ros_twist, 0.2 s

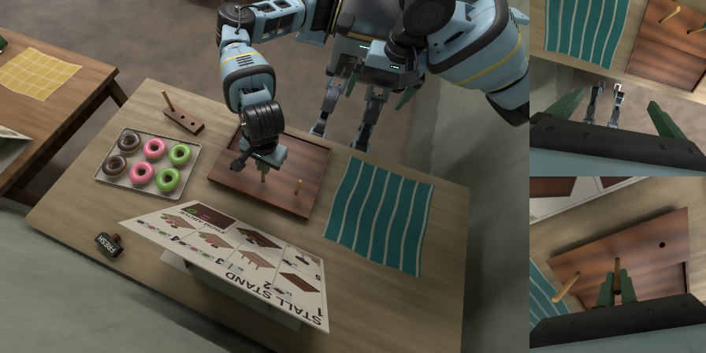R 623 -241 913, 0 0 -100, -17 -98 0, 11. L 431 -27 1074, 0 0 -100, 0 -100 0, 110. Base. Camera 910 -138 1509, -40 -14 -91, -34 94 0

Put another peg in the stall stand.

right_twist: {linear: {x: -0.003, y: 0.001, z: -0.024}, angular: {x: 0.00, y: 0.00, z: 0.00}}
right_gripper: {position: 0.000}
left_twist: {linear: {x: 0.000, y: 0.000, z: 0.000}, angular: {x: 0.00, y: 0.00, z: 0.00}}
left_gripper: {position: 0.110}
cmd_vel: {linear: {x: 0.000, y: 0.000}, angular: {z: 0.00}}
